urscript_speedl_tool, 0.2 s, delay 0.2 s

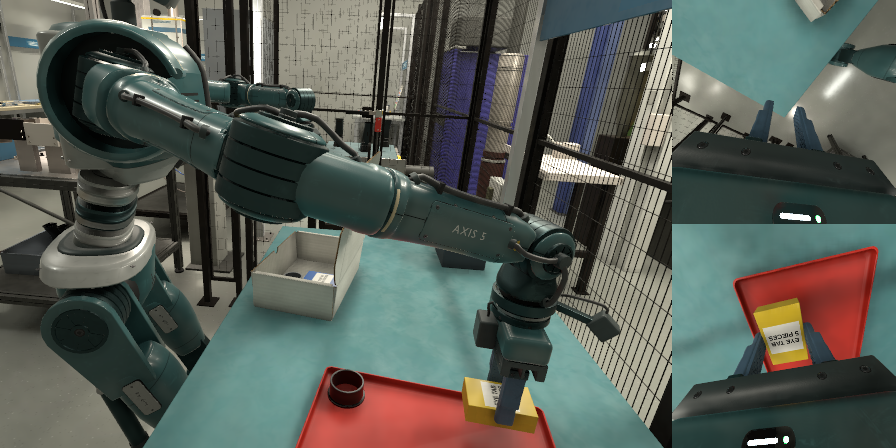R 229 370 411, 0 100 0, -20 0 -98, 52. L -88 260 1091, 1 100 1, -96 1 -27, 30. Base. Camera 442, 2 34 94, 100 -5 0

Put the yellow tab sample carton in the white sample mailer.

speedl(in_tool([0.002, -0.001, -0.009, 0.00, 0.00, 0.00]), a=5) # right
rq_move(163) # right
speedl(in_tool([0.000, 0.000, 0.000, 0.00, 0.00, 0.00]), a=5) # left
rq_move(186) # left
set_base([0.000, 0.000, 0.00])
